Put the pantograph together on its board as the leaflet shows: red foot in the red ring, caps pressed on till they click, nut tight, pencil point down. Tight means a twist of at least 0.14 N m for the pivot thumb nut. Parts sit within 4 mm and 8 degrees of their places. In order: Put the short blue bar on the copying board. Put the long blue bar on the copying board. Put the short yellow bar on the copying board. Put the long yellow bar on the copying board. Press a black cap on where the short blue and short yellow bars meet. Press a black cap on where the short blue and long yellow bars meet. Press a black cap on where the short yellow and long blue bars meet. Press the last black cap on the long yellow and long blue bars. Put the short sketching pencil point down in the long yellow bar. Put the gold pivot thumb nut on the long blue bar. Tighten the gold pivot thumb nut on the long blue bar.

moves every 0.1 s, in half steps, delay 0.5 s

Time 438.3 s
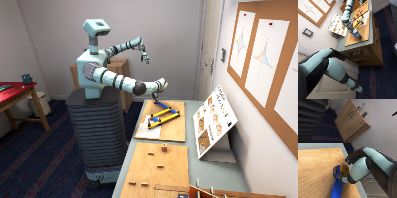C528 R502672569500600500463500593042t512513604i518568605m504568605e475608490 L481616666500600501443500582080t513510603i518411604m503410605e401593701

R499478499t500490500i500510500m500510500
R499470499t500485500i500515500m500515500
R499464499t501483499i500514500m500517500
R494456497500502500500i500509499
R489446494500504500500i500506499
R483434492500506500500
R479428487500506500500
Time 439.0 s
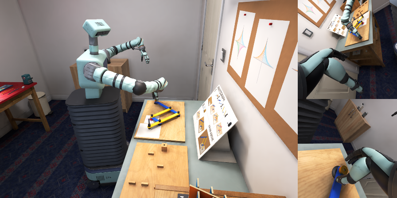C528 R502670569500600500463500593053t512507605i518572606m504573606e475607489 L481616666500600501443500582080t513510603i518411604m503410605e401593701

R476430488500506500500e497450475
R474434486501506501500
R473434488500506503500
R472436489499506501500
R470438488500506500500
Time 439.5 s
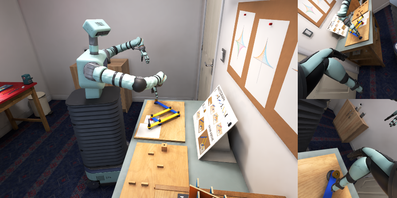C528 R500657568500600500466500594081t513490603i518589604m504589606e476599485 L481616666500600501443500582080t513510603i518411604m503410605e401593701

R469444486501506501500
R479464490
hold
hold
hold
